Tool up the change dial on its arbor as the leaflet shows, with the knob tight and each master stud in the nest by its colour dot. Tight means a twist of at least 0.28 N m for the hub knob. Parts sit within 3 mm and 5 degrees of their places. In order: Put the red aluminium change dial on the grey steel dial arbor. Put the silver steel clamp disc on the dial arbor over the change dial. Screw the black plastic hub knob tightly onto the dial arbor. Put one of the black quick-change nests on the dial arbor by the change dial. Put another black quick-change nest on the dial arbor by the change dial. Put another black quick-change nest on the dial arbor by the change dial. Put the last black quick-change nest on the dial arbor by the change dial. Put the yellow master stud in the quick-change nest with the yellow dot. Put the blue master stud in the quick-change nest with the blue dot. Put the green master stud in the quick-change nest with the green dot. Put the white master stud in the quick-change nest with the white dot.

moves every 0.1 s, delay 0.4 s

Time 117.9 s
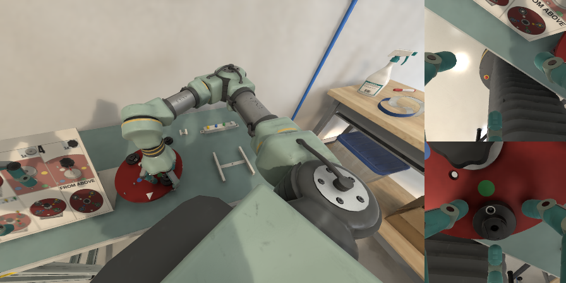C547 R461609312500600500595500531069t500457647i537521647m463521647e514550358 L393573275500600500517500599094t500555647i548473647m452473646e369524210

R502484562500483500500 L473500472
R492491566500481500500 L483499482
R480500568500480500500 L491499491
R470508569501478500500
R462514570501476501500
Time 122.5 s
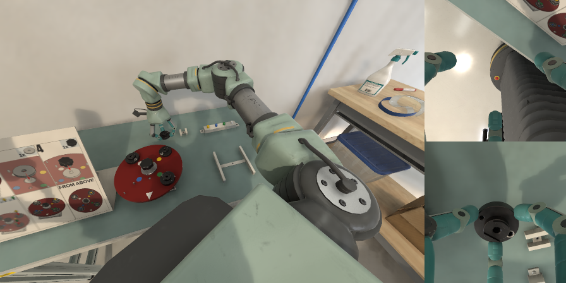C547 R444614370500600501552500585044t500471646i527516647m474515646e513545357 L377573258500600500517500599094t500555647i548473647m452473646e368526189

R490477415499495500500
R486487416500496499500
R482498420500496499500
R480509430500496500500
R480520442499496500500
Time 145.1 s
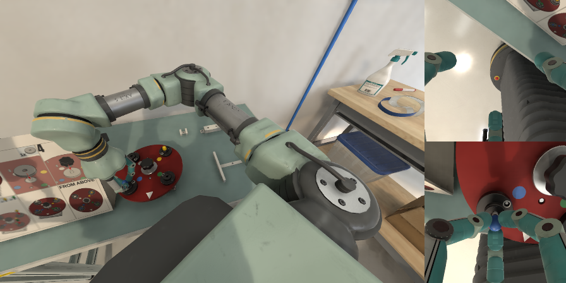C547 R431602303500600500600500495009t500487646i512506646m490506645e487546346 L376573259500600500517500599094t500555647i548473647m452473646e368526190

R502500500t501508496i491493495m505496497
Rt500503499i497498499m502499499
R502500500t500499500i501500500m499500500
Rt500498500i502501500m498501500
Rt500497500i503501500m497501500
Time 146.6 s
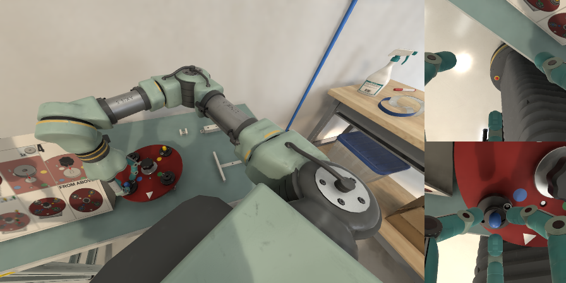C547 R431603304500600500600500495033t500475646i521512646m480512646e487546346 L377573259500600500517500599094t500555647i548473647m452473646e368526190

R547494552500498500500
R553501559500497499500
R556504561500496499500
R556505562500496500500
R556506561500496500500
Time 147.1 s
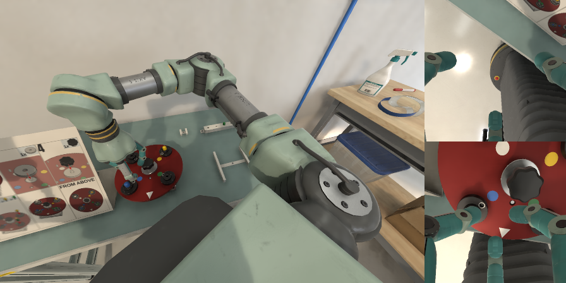C547 R439595313500600500600500495036t500474646i523513646m477513646e496540350 L377573259500600500517500599094t500555647i548473647m452473646e368526190

R556506562500497500500
R556507562500497499500
R556507562500497500500
R556507562500497500500
R556506562500497500500
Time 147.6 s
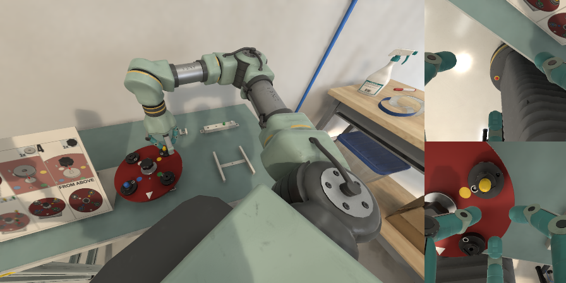C547 R462597338500600500600500501037t500474646i523513646m477513646e526540359 L376573258500600500517500599094t500555647i548473647m452473646e368526189

R556506562501496499500
R555506562501496500500
R555507561501496500500
R555509560501497500500
R554512559501497500500
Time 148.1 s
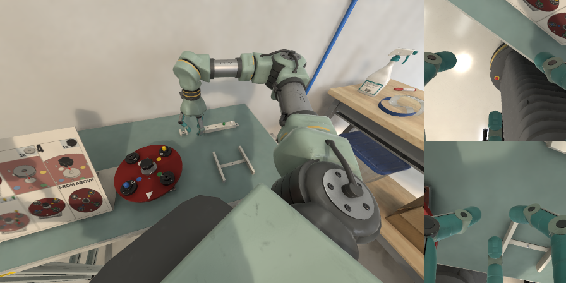C547 R485600364500600499600500505037t500474646i523513646m477513646e553541359 L376573258500600500517500599094t500555647i548473647m452473646e368526189

R548518553501497499500
R540526544
R528530530
R517529518501499500500
R508522507
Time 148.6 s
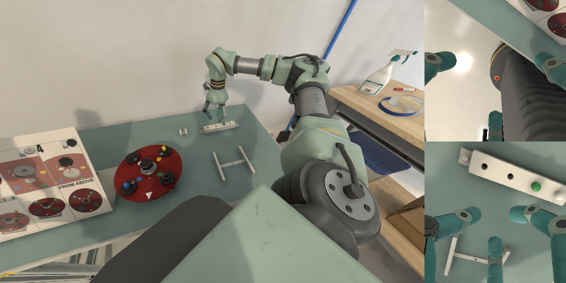C547 R507604390499600500600501510037t500474646i523513646m477513646e568543355 L376573258500600500517500599094t500555647i548473647m452473646e368526189

R503512502
hold
hold
R500499498500500500500
hold
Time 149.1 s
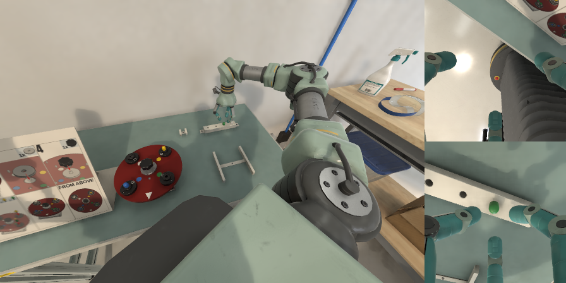C547 R517616400500600500599500512037t500474646i523513646m477513646e570548354 L376573258500600500517500599094t500555647i548473647m452473646e368526189

hold
R500498499
R499502499t500504500i496498500m504498500
R498508499
R498515499
R499518499t500504500i496498500m504498500
R500516499t500504500i496498500m504498500
Ri496498500m504498500
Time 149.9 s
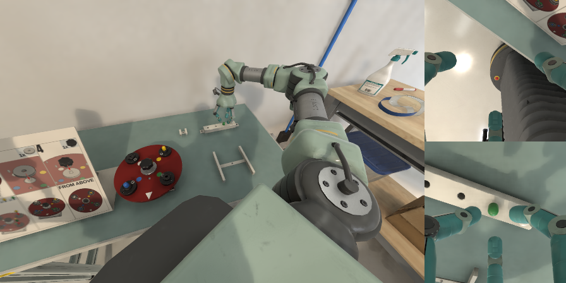C547 R517617400500600500599500512036t500475646i523513646m477513646e570549354 L376573258500600500517500599094t500555647i548473647m452473646e368526189

Rt500504500i496498500m504498500
Rt500504500i496498500m504498500
R500499498i496498500m504498500
Rt500504500i496498500m504498500
Rt500504500i496498500m504497500
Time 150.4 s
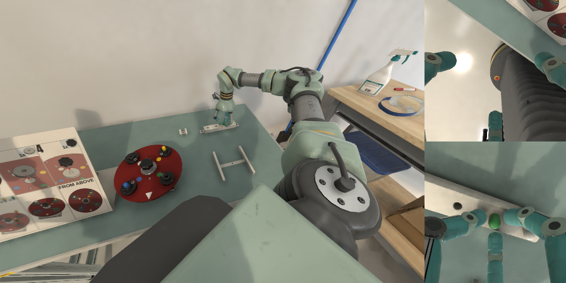C547 R516623400500600500599500512022t500481646i517509646m483510646e569552355 L376573258500600500517500599094t500555647i548473647m452473646e368526189

Rt500504500i500499500m504497500
Rt500501500i498498499m502499499
Rt500505497i492495495m507496495
Rt500509495i487492492m511493493
Ri488493493
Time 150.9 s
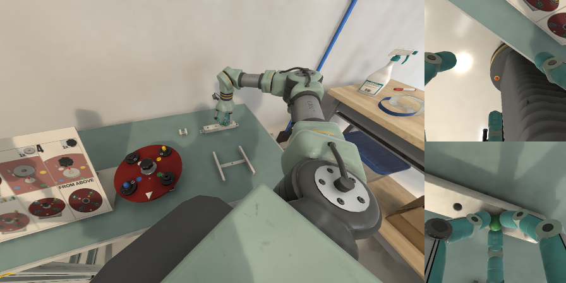C547 R516623400500600500599500512013t500485646i512507647m488507647e569552355 L376573258500600500517500599094t500555647i548473647m452473646e368526190

hold
hold
hold
R500498498
Rt500509495i488493493m511493493
hold
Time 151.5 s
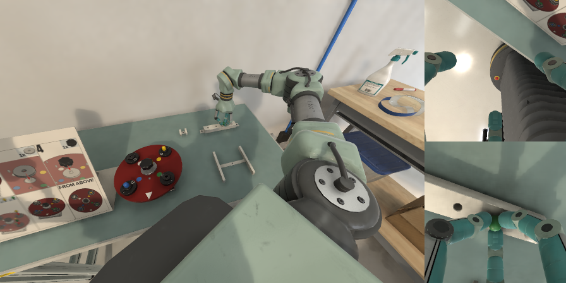C547 R516624400500600500599500512010t500487646i511506646m490506646e569552355 L376573258500600500517500599094t500555647i548473647m452473646e368526189

Ri487493493m512493493
hold
R500498498
R500497498
R500492498
R500483498
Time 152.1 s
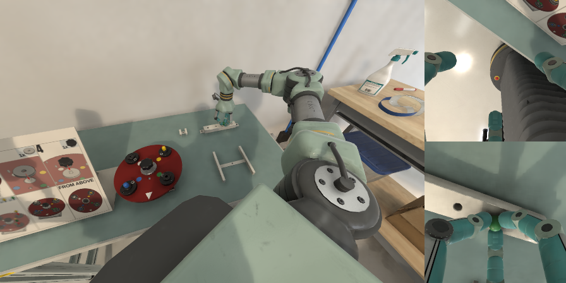C547 R516624400500600500599500512009t500487646i511506646m490506646e569552355 L376573258500600500517500599094t500555647i548473647m452473646e368526189

R499468497
R498456494
R492450486
R486451476
R477460462
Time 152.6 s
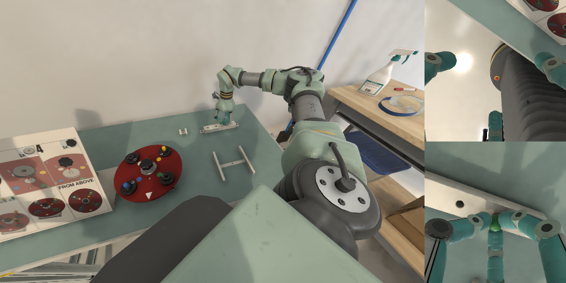C547 R516621400500600500599500512009t500487646i511506646m490506646e570551355 L376573258500600500517500599094t500555647i548473647m452473646e368526189

R469469449
R462479437
R457484429
R455488425
R455490424
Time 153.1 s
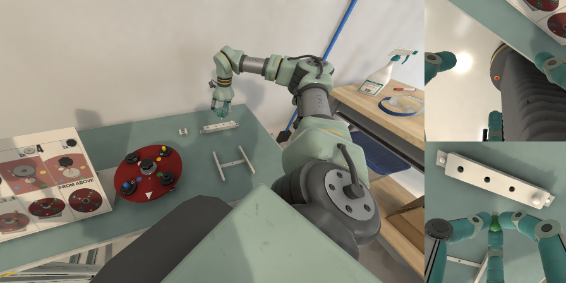C547 R511603392500600500599500512009t500487646i511506646m490506646e571544354 L376573258500600500517500599094t500555647i548473647m452473646e367526189

R454491424
R454491424
R454491424
R455491424
R455491424
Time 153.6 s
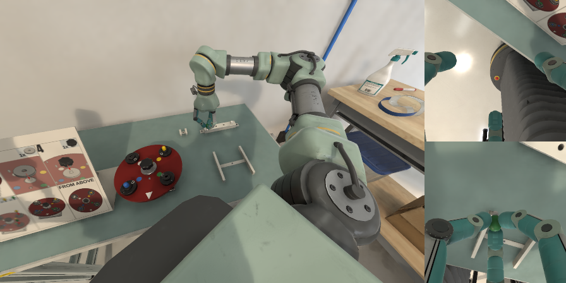C547 R493597363500600501599500512009t500487646i511506646m490506646e564541356 L376573259500600500517500599094t500555647i548473647m452473646e368526190

R456492425
R460496431
R465501440
R475509457
R484514472
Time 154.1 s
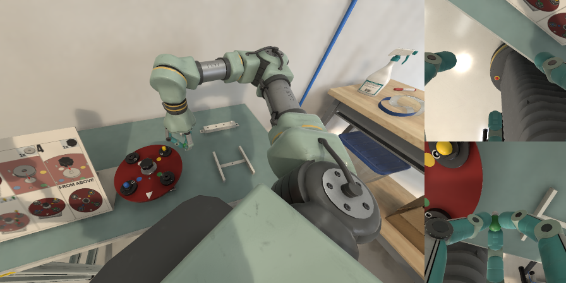C547 R475594335500600501599500512009t500487646i511506646m490506646e540539360 L376573258500600500517500599094t500555647i548473647m452473646e368526190

R494512486
hold
R501502499
hold
R501499500
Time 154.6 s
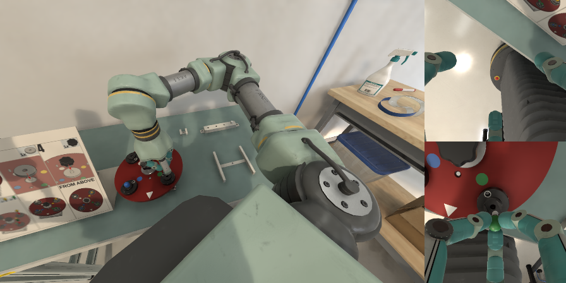C547 R461596313501600500599499512009t500487646i511506646m490506646e515541358 L376573259500600500517500599094t500555647i548473647m452473646e368526190

hold
hold
hold
R502499501t500510495i488493493m511492493
hold
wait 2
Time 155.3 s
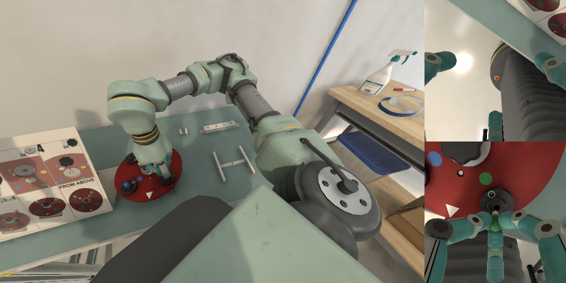C547 R460598311500600500599500512009t500487646i511506646m490506646e513542357 L376573258500600500517500599094t500555647i548473647m452473646e368526190

R502502500
R502506500
R503511500
R502514500
R502513500
R501510500
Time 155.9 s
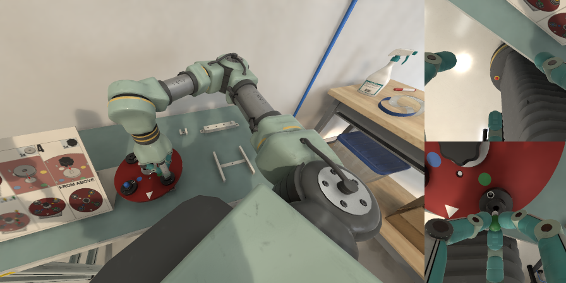C547 R461598312500600500599500512009t500487646i511506646m490506646e514542357 L376573258500600500517500599094t500555647i548473647m452473646e368526190

R501505500
R501502499
hold
hold
hold
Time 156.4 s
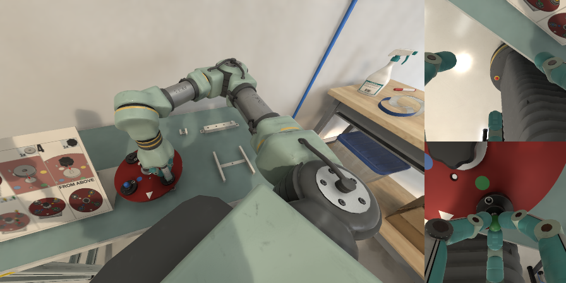C547 R461603312500600500599500512009t500487646i511506646m489506646e514546358 L376573258500600500517500599094t500555647i548473647m452473646e368526190

R502500500t500508496i491494495m509495495
Rt500503499i497498499m503498499
Rt500499500i501500500m499500500
Rt500498500i502501500m498501500
Rt500497499i503502499m497501499
Rt500496500i503502500m497502500
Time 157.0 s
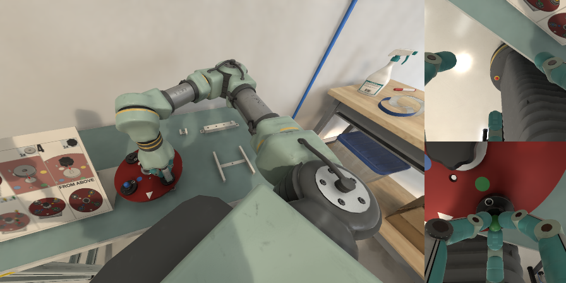C547 R461604312500600500599500512010t500487646i511506646m489506646e514546358 L376573258500600500517500599094t500555647i548473647m452473646e368526190

Rt500497500i503502500m497502500
Rm497502501
R501496499t500492500i508505500m492505500
R501490499
R502482501m494504500
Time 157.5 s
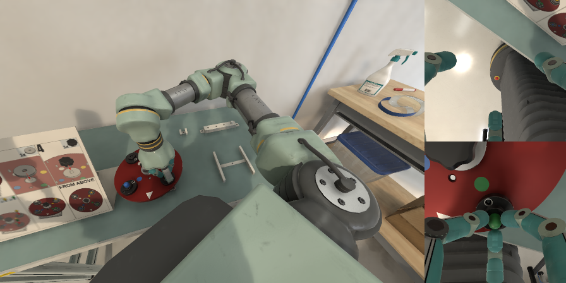C547 R461604312500600500599500512018t500482646i514508646m486508646e514547358 L376573258500600500517500599094t500555647i548473647m452473646e368526190

R505475505t500497501i503502501
R512474516
R522478529
R532487543
R541496555
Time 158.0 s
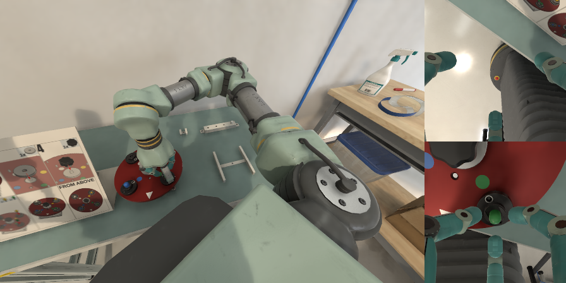C547 R461601312500600500599500512035t500474646i522513646m478513646e514545358 L376573258500600500517500599094t500555647i548473647m452473646e368526190

R546502562
R548505566
R549507567
R548507567
R548508566
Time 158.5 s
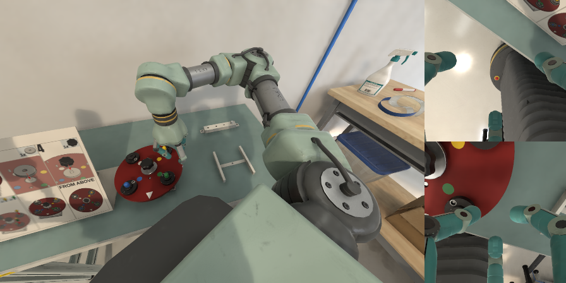C547 R472595327500600500599500512037t500473647i523514647m478513646e530540360 L376573259500600500517500599094t500555647i548473647m452473646e368526190

R548507566
R549508566
R549508566
R548508566
R548508567
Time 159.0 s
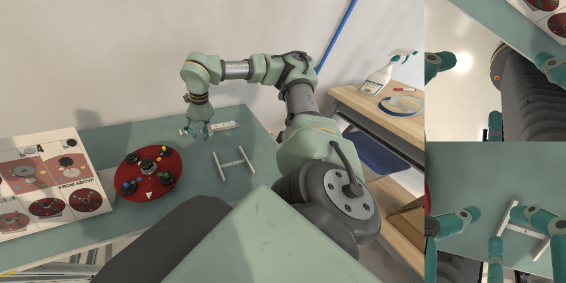C547 R491598355500600499599500512037t500473647i523514647m478513646e560542357 L376573258500600500517500599094t500555647i548473647m452473646e368526190

R547509565
R545512562
R540519554
R532526543
R522530529
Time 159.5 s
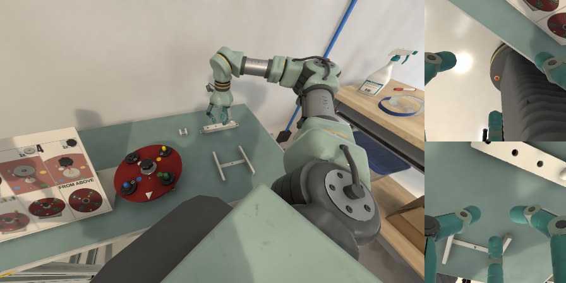C547 R511602382500600499599500512037t500473647i523514647m478513646e574544352 L376573259500600500517500599094t500555647i548473647m452473646e367526190

R512529516
R505522507
R501512501
R500504499
hold
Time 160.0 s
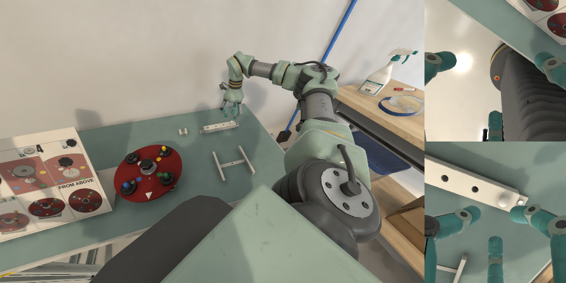C547 R526612402500600499599500512037t500473647i523514647m478513646e576548352 L376573258500600500517500599094t500555647i548473647m452473646e367526189

hold
hold
hold
hold
R499498498
hold
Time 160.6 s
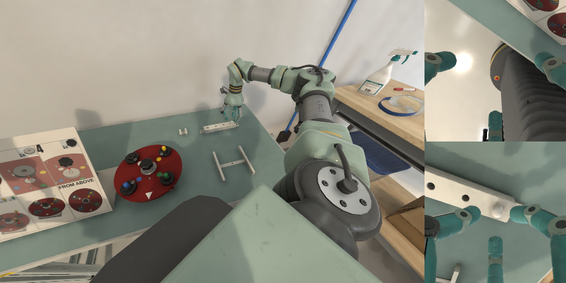C547 R526616403500600500599500512037t500473647i523514647m478513646e575550352 L376573258500600500517500599094t500555647i548473647m452473646e367526189

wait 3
R502505499t500506500i495497500m503498501
R503512499
R504518499t500506500i495497500m504497500
R502519499t500506500i495497500m505497500
R501513499t500506500i495497500m505497500
Rt500506500i495497500m505497500
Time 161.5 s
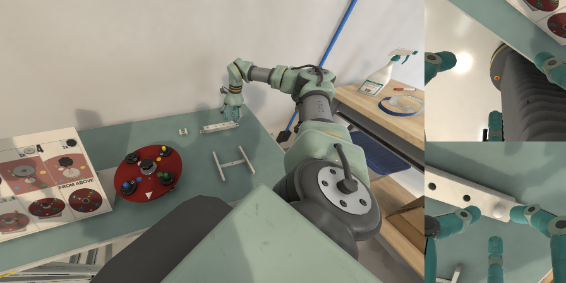C547 R526617403500600500599500512036t500474647i522513647m478513646e575550352 L376573258500600500517500599094t500555647i548473647m452473646e367526189

Rt500506500i495497500m505497500
Rt500506500i495497500m505497500
Rt500506500i495497500m505497500
Rt500501499i499499499m505497499
Rt500504498i495497498m504498498
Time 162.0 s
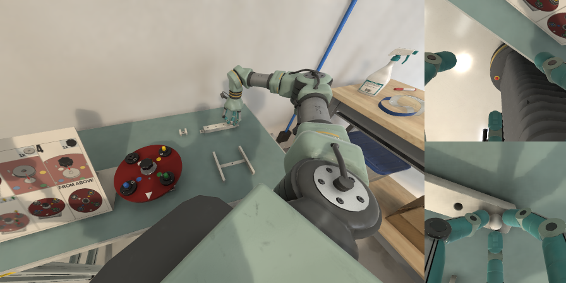C547 R527623403500600500599500512018t500484647i515509647m484509647e575553352 L376573258500600500517500599094t500555647i548473647m452473646e367526189

Rt500508496i490493494m509495495
Rt500513494i485491491m513493492
Rt500513493i484490490m514492491
Rt500511494i486492492m512493493
Rt500512494i485491492m513493492
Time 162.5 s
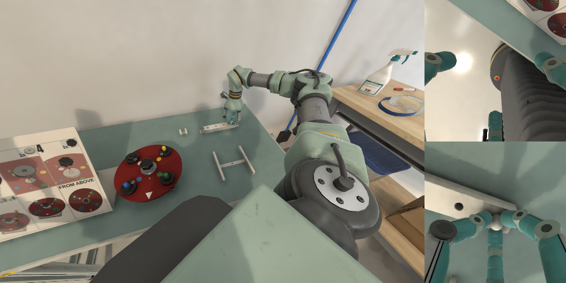C547 R527623403500600500599500512011t500487648i513508648m489506648e575553353 L376573259500600500517500599094t500555647i548473647m452473646e367526190

R501496499
R501490499i485491491m514492492
R500479498
R498465497
R493455494
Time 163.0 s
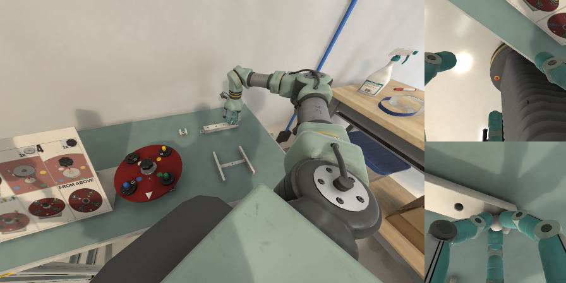C547 R527623403500600500599500512009t500489647i512507647m489506647e575553353 L376573258500600500517500599094t500555647i548473647m452473646e368526189

R484451489e493479502
R472455480e488479504
R459462471
R448472463
R439480457
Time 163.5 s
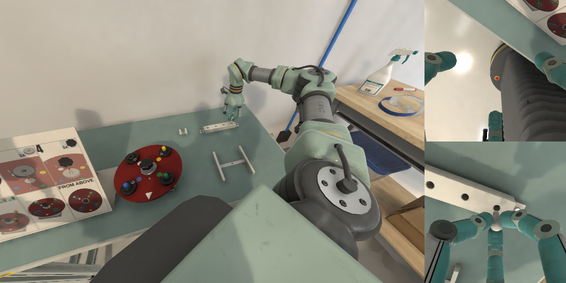C547 R526615403500600500599500512009t500489647i512507647m489506647e576549352 L376572258500600500517500599094t500555647i548473647m452473646e367526189

R434487454
R432490452
R432492452
R432492451
R432492451
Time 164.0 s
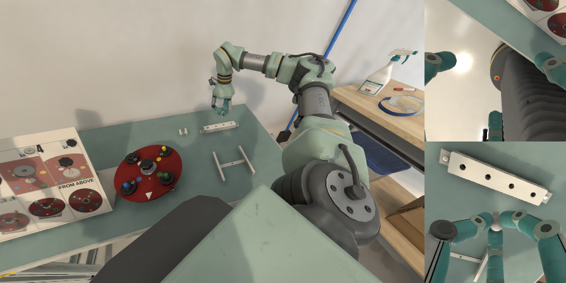C547 R509600392500600500599500512009t500489647i512507647m489506647e570543354 L376573259500600500517500599094t500555647i548473647m452473646e367526190

R432492451
R433493452
R432492452
R433492453
R432492453
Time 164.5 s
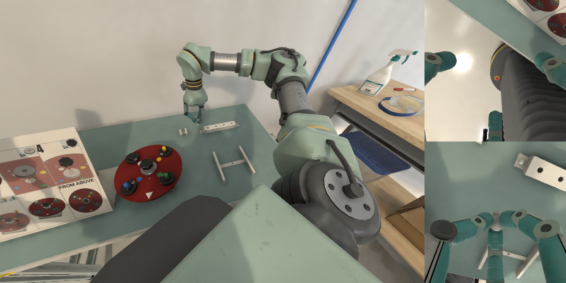C547 R481597372500600500599500512009t500489647i512507647m489506647e550540359 L376573258500600500517500599094t500555647i548473647m452473646e368526189

R433493453
R433494452
R437497455
R443501459
R456507468
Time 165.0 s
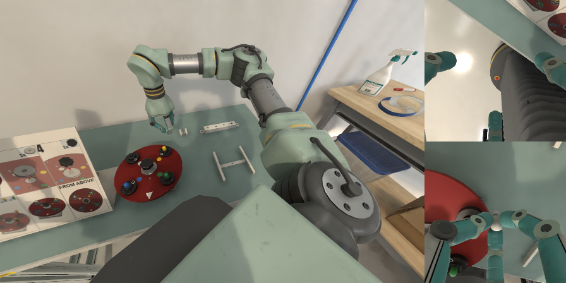C547 R452594353501600500599499512009t500489647i512507647m489506647e523538358 L376573258500600500517500599094t500555647i548473647m452473646e368526189

R470512478
R485513488
hold
R500503499
hold
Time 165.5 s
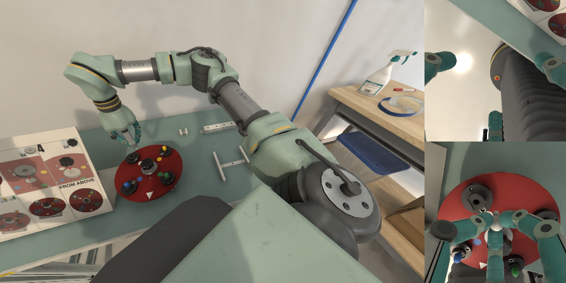C547 R427594336501600500599499512009t500489647i512507647m489506647e496538350 L376573258500600500517500599094t500555647i548473647m452473646e368526190

hold
hold
hold
hold
R503499500
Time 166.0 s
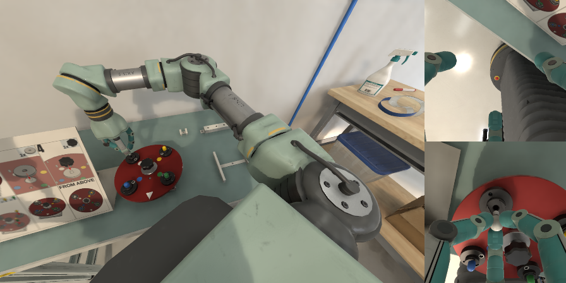C547 R422598333500600500599500512009t500489647i512507647m489506647e491540348 L377573258500600500517500599094t500555647i548473647m452473646e368526190

hold
hold
hold
R502503501
R502507501
R502511501
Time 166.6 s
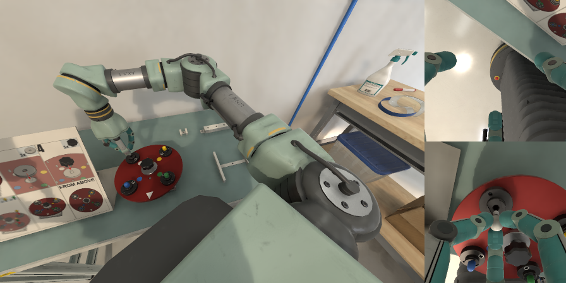C547 R423598333500600500599500512009t500489647i512507647m489506647e492540348 L376573258500600500517500599094t500555647i548473647m452473646e368526190

R502513500
R502512500
R502510500
hold
hold
hold
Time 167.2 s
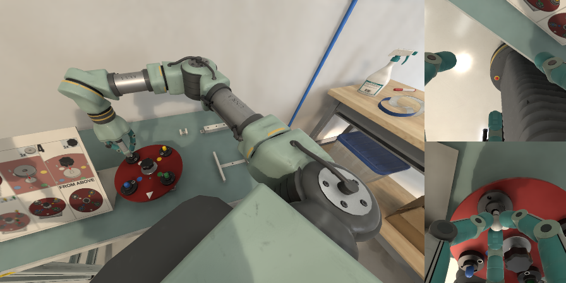C547 R423601333500600500599500512009t500489647i512507647m489506647e492542348 L376573258500600500517500599094t500555647i548473647m452473646e368526190

hold
R502500500t501510495i486493492m512493493
R502501500t500504498i494497497m505497497
Rt500499500i501500500m499500500
Rt500498500i502501500m498501500
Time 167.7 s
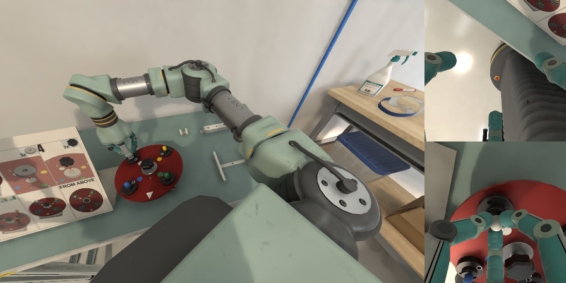C547 R423604333500600500599500512009t500489647i512507647m489506647e492544348 L377573258500600500517500599094t500555647i548473647m452473646e368526190

Rt500497500i503502500m498502500
Rt500497499i504503500m497502499
Rt500493499i507504500m495504499
Rt500495500m496503500
Ri502501500
R502495499t500494500i504503500m494503500
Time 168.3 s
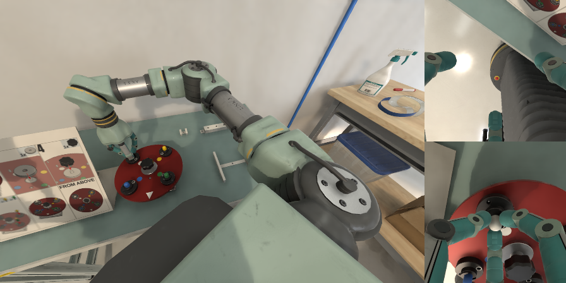C547 R423604333500600500599500512013t500486647i513507647m487507647e492544348 L377573258500600500517500599094t500555647i548473647m452473646e368526190

R502489499t500486500i511507500m488507500
R502480499500497500500t500479500i518511500m481511500
R504471499500492500500t500475500i523513500m477513500
R507464498500483500500t500479500i519511500m481511500
R513462497500471500500
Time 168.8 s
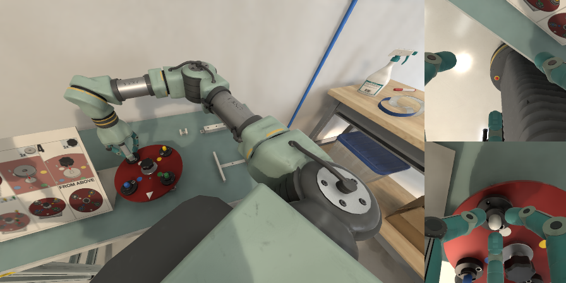C547 R423604333500600500599500512026t500479647i519511647m482511647e492544348 L377573258500600500517500599094t500555647i548473647m452473646e368526190

R517461493500461500500e512475501
R519461489500454501500e512473500
R516461482500451500500e507472496
R509464474500449500500
R500467467500448500500
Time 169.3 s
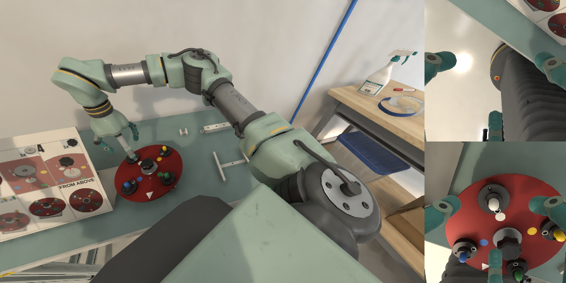C547 R424595333500600500597500523083t500450647i542525647m458524647e493536348 L377573258500600500517500599094t500555647i548473647m452473646e368526190

R491471462500447500500
R487474461500448500500
R486477463500452500500
R488480468500461500500
R491482473500472500500
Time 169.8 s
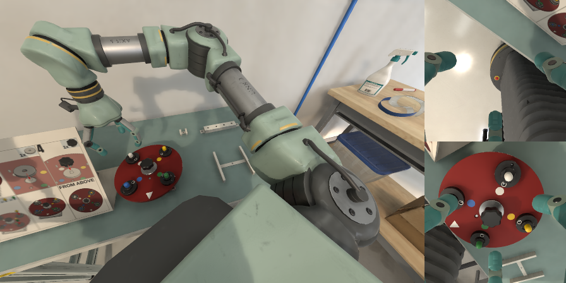C547 R429579325500600500556500583090t500447647i546527647m455526647e496524346 L376573258500600500517500599094t500555647i548473647m452473646e368526189

R494486479500483500500
R497491487499491500500
hold
hold
R502499500500500500500
